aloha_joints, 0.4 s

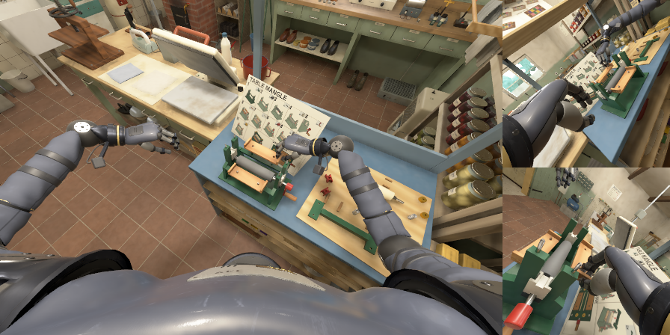R joints 18 24 -22 93 70 -59 -46, 531 -92 163, 12 32 -94, 46 82 34, 3, tips 15 38 124, 24 57 126, 6 57 125, -10 43 56, -22 41 51. L joints 9 62 -15 95 121 -58 -73, 480 301 251, 18 -39 -90, -37 82 -43, 20, tips 15 -30 125, 24 -64 126, 7 -64 126, -10 -40 66, -22 -39 59. Torso joints 910. Base. Camera 117 3 747, 52 3 -85, 6 -100 0
[0.163, 1.087, -0.258, 1.663, 2.106, -1.017, -1.276, 0.20, 0.015, -0.030, 0.125, 0.024, -0.064, 0.126, 0.007, -0.064, 0.126, -0.010, -0.040, 0.066, -0.022, -0.039, 0.059, 0.323, 0.425, -0.391, 1.624, 1.217, -1.032, -0.808, 0.03, 0.015, 0.038, 0.124, 0.024, 0.057, 0.126, 0.006, 0.057, 0.125, -0.010, 0.043, 0.056, -0.022, 0.041, 0.051, 0.910, 0.000, 0.000, 0.000]

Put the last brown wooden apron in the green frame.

[0.162, 1.088, -0.258, 1.666, 2.106, -1.015, -1.276, 0.21, 0.015, -0.029, 0.125, 0.024, -0.064, 0.126, 0.007, -0.065, 0.126, -0.010, -0.040, 0.065, -0.021, -0.039, 0.059, 0.299, 0.418, -0.398, 1.611, 1.215, -1.006, -0.836, 0.00, 0.017, 0.055, 0.118, 0.022, 0.048, 0.122, 0.006, 0.047, 0.121, -0.010, 0.043, 0.056, -0.021, 0.041, 0.052, 0.910, 0.000, 0.000, 0.000]
